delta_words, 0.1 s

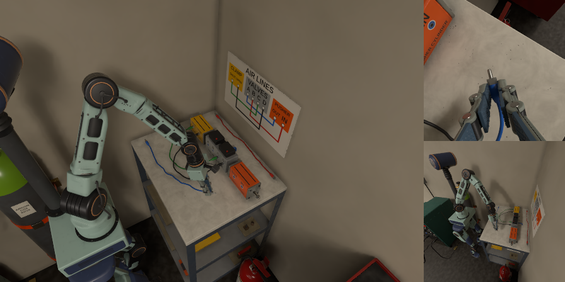R 7 987 654, 26 96 -6, -21 -1 -98, 13. Base. Camera 1947, 2 72 69, 100 -2 0

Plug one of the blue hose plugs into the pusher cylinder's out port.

R right 21 down 5 away 22 tipaway 1 ccw 14 close 13 B500500500
